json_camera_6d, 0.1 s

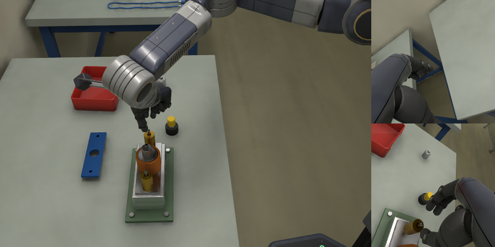R -89 -8 846, 0 70 71, 18 -70 69, 29, tips 15 25 124, 23 69 125, 6 69 125, -10 40 66, -21 39 60. L 118 284 399, 1 70 71, 98 -13 12, 96, tips 15 12 123, 21 -106 124, 4 -106 125, -13 -107 122, -28 -104 102. Base. Camera 760, -1 -70 -71
{"right": {"position": [-0.089, -0.008, 0.846], "rotation": [-0.983, -0.127, 0.131, 0.182, -0.702, 0.688], "gripper": 0.029, "thumb": [0.015, 0.025, 0.124], "index": [0.023, 0.069, 0.125], "middle": [0.006, 0.069, 0.125], "ring": [-0.010, 0.040, 0.066], "little": [-0.021, 0.039, 0.060]}, "left": {"position": [0.118, 0.284, 0.399], "rotation": [-0.179, -0.701, 0.690, 0.984, -0.133, 0.121], "gripper": 0.096, "thumb": [0.015, 0.012, 0.123], "index": [0.021, -0.106, 0.124], "middle": [0.004, -0.106, 0.125], "ring": [-0.013, -0.107, 0.122], "little": [-0.028, -0.104, 0.102]}, "base": [0.000, 0.000, 0.000]}

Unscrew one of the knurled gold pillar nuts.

{"right": {"position": [-0.088, -0.007, 0.846], "rotation": [-0.983, -0.124, 0.133, 0.181, -0.703, 0.688], "gripper": 0.030, "thumb": [0.015, 0.025, 0.124], "index": [0.023, 0.070, 0.126], "middle": [0.006, 0.070, 0.126], "ring": [-0.010, 0.040, 0.066], "little": [-0.021, 0.039, 0.059]}, "left": {"position": [0.119, 0.284, 0.399], "rotation": [-0.179, -0.701, 0.691, 0.984, -0.132, 0.122], "gripper": 0.096, "thumb": [0.015, 0.012, 0.123], "index": [0.021, -0.106, 0.124], "middle": [0.004, -0.106, 0.125], "ring": [-0.013, -0.107, 0.122], "little": [-0.028, -0.104, 0.102]}, "base": [0.000, 0.000, 0.000]}
